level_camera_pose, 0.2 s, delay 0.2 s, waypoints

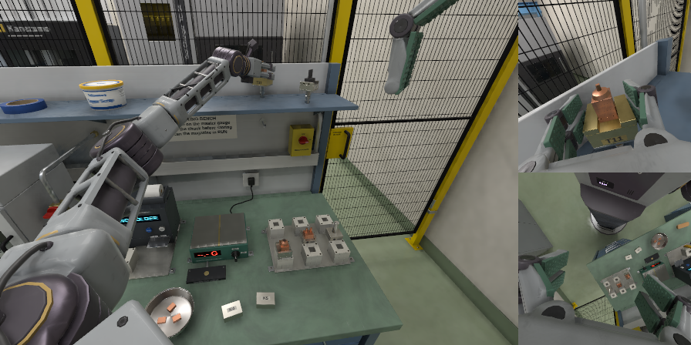R 179 42 181, 0 100 0, -79 0 61, 112. L 14 117 945, 47 23 85, 88 -1 -48, 70. Camera 753, 0 52 85, 100 0 0
R545511295500600500421500561112 L503529486547523585588499452070

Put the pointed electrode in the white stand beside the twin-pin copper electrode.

L503529486547523585588500452059
